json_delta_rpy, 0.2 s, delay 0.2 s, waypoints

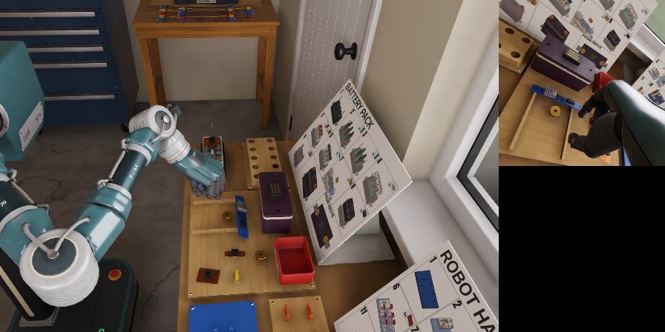R 516 -97 110, 0 0 -100, 98 -17 -1, 15, tips 15 26 125, 15 68 125, 6 43 74, -10 40 66, -21 39 59. Camera 563 -749 758, 6 75 -65, 100 -6 2

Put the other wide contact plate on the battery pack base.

{"arm": {"position": {"x": 5.3, "y": -80.4, "z": -20.0}, "rotation": {"roll": 0.6, "pitch": -0.1, "yaw": 2.2}, "thumb": {"thumb_x": 0.1, "thumb_y": -0.2, "thumb_z": 0.0}, "index": {"index_x": 0.6, "index_y": 0.0, "index_z": 0.9}, "middle": {"middle_x": -0.1, "middle_y": 0.0, "middle_z": 0.1}, "ring": {"ring_x": 0.0, "ring_y": 0.1, "ring_z": 0.0}, "little": {"little_x": 0.2, "little_y": -0.1, "little_z": 0.1}}}
